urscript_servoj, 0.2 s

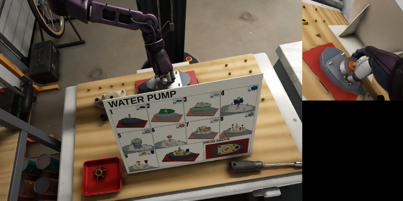R joints 104 63 -124 130 42 -60 82, 448 -200 106, 0 -2 -100, 100 4 0, 46, tips 13 10 104, 21 68 105, 6 69 105, -8 35 47, -18 35 43. Torso joints 693. Base. Camera 851 -339 737, -46 7 -88, 35 93 -11
servoj([1.8230, 1.0919, -2.1614, 2.2767, 0.7284, -1.0491, 1.4343])
rq_move(111)
set_thumb([0.013, 0.010, 0.104])
set_index([0.021, 0.068, 0.105])
set_middle([0.006, 0.069, 0.105])
set_ring([-0.008, 0.035, 0.047])
set_little([-0.018, 0.035, 0.043])
set_torso([0.693])
set_base([0.000, 0.000, 0.0000])

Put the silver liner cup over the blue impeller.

servoj([1.7810, 1.0827, -2.1638, 2.2627, 0.6829, -1.0376, 1.4582])
rq_move(157)
set_thumb([0.014, 0.026, 0.102])
set_index([0.020, 0.060, 0.104])
set_middle([0.006, 0.061, 0.103])
set_base([0.000, 0.000, -0.0003])
